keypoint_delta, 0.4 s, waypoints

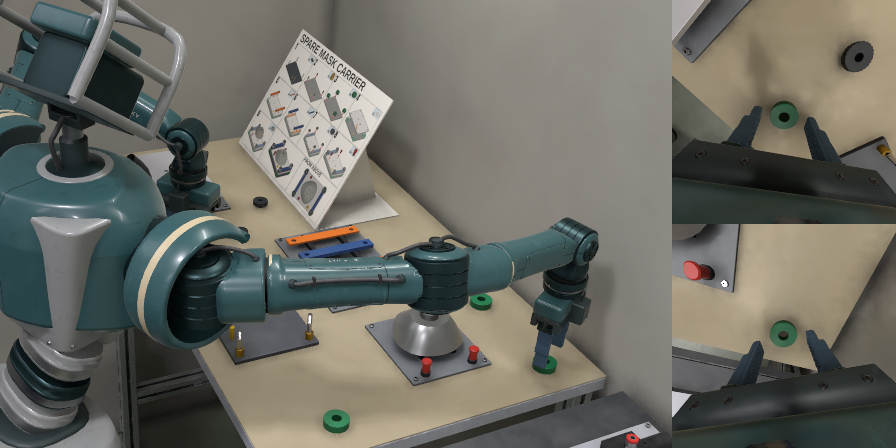R 413 963 1281, 0 100 1, 56 -1 83, 60. L -216 974 1584, 0 100 0, 92 0 -39, 60. Base. Camera 1002, 3 50 86, 100 -6 0

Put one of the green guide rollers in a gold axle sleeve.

R500529502499501499499501499 L499513500501499499502500501 B500500500
